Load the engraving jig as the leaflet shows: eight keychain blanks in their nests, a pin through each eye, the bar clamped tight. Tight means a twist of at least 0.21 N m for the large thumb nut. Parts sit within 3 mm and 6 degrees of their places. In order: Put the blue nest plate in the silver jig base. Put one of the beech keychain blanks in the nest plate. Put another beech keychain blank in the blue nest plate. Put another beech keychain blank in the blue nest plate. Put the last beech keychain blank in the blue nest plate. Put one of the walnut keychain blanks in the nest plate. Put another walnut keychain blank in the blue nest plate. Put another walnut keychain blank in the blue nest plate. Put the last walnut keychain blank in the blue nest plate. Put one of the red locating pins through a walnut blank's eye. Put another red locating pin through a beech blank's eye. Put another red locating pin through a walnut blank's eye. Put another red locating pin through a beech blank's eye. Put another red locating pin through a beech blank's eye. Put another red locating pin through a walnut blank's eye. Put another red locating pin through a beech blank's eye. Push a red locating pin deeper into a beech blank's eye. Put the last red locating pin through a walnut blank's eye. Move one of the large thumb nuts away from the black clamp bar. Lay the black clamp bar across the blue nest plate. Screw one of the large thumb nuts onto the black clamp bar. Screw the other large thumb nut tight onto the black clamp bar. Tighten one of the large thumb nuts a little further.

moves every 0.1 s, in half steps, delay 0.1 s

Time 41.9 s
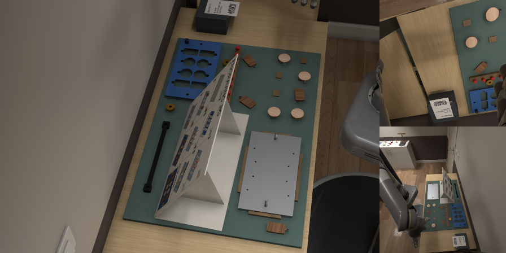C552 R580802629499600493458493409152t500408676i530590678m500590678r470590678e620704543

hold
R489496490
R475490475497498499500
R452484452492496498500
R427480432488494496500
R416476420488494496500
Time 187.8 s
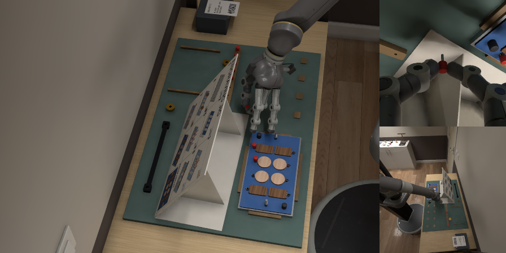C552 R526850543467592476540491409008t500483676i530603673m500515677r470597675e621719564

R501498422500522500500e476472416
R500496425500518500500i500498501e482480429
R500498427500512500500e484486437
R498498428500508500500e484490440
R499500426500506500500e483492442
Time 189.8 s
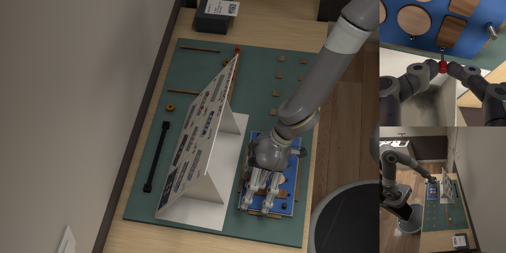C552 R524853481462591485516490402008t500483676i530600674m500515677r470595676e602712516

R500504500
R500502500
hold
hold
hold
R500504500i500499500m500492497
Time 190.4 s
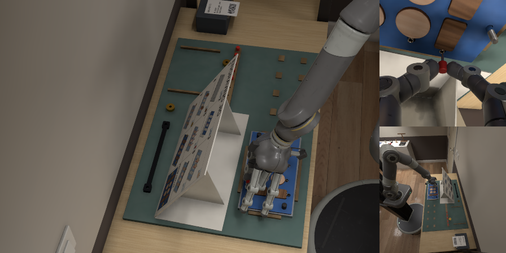C552 R524854481462591485516490402008t500483676i530600674m500515677r470595676e601713515

R500508500
R500510500t500506498i500498500m500493498
R500510500t500505498i500497501
R501510502i500496502
R502510499i500497501
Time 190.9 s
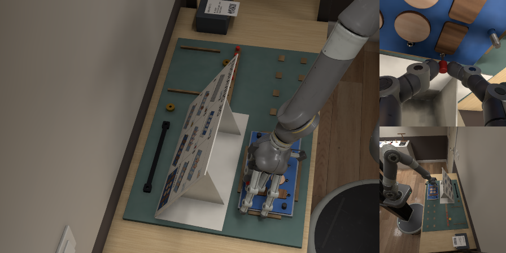C552 R524856481462591485516490402008t500484676i530597675m500515678r470595676e600714513

R500510500
R500510500
hold
hold
hold
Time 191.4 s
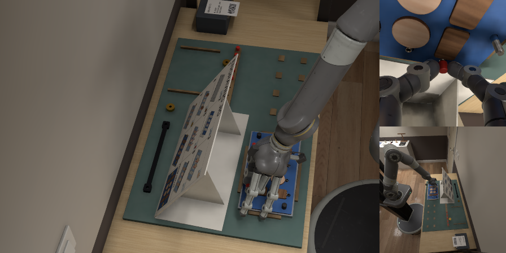C552 R524859481462591485516490402008t500484675i530594676m500515678r470595676e599714510

hold
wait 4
Rt500502499m500496499
Rt500501500m500499500
Rt500498500m500501500
Rt500497500m500503500
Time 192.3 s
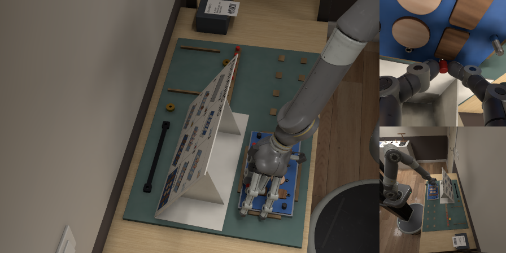C552 R524859481462591485516490402009t500484675i530594676m500516678r470595676e599714510

Rt500495500m500504499
Rt500495500i500502499r500502499
Rt500495500
Rt500496500m500501500
Rt500496500
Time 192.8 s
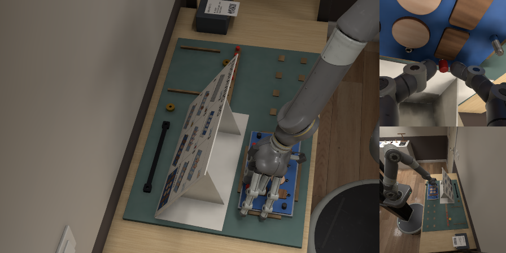C552 R524859481462591485516490402017t500480675i530595676m500520678r470595676e599714510

R500496500
R500490500t500498501
R500482500t500500501i500511495r500511494
R501480502499502498500i500519489r500519489
R504482510501506497500i500520488r500520488
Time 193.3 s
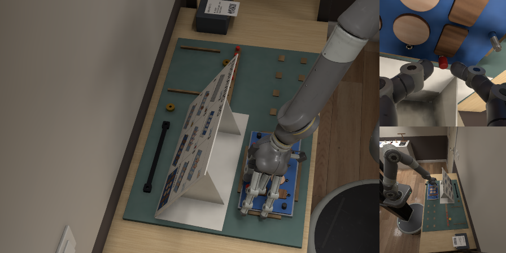C552 R524857481462591485516490402022t500476676i530598674m500521678r470599674e600714512

R512480528502518499500i500517488m500501501r500516489
R526474554499536498500i500511492r500510492
R538468580499552498500i500506495r500506495
R544466602500564496500i500503497r500504497
R546466608500568496500
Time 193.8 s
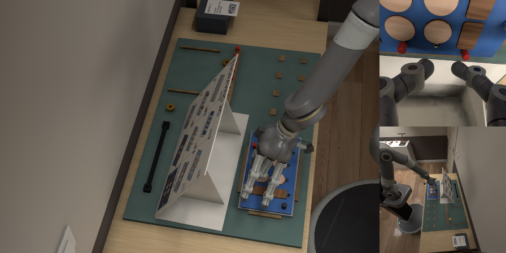C552 R530850493461592495489490401022t500476676i530624658m500522678r470622659e610709515

R546468608500570496500i500504496r500501499
R547470607500570496500i500505496
R550470608500570496500
R546470608497568495500
R538472611497564495500i500501499
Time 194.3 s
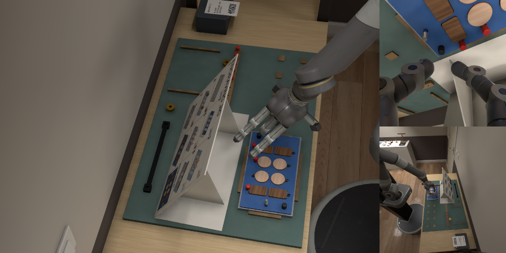C552 R544841522468593517430489429022t500476676i530624658m500522678r470625657e627704516

R519484611498552497500
R492498609498536497500
R471510612498522497500
R457518613496514498500
R455520613496508498500
